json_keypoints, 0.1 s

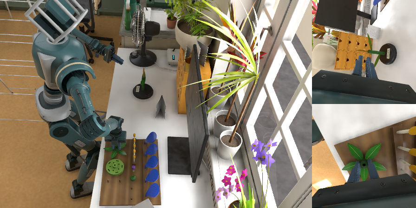R 175 -376 767, 0 0 -100, 88 -48 0, 23. L 401 109 945, 54 -80 -24, -14 20 -97, 11. Base. Camera -127 -1315 2111, 35 61 -71, 89 -44 6
{"right": {"points": [174.8, -376.1, 887.3, 155.9, -365.3, 767.4, 193.4, -386.0, 767.2]}, "left": {"points": [336.1, 205.7, 974.5, 399.3, 112.5, 930.4, 403.6, 106.3, 960.6]}, "base": [0.0, 0.0, 0.000]}

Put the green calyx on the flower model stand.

{"right": {"points": [174.8, -376.1, 888.8, 158.4, -366.7, 768.8, 190.8, -384.6, 768.7]}, "base": [0.1, 0.0, 0.000]}
